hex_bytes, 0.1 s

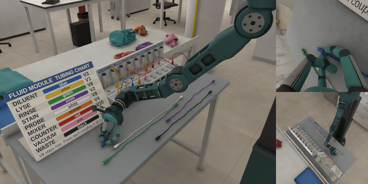R -152 726 734, -34 77 -55, 41 64 65, 26, tips 0 30 107, 15 8 152, -15 9 152. Base. Camera 1625, 0 54 84, 100 0 0

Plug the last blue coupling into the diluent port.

801811810800800800D1D8008008008008008007EE80D814800800800
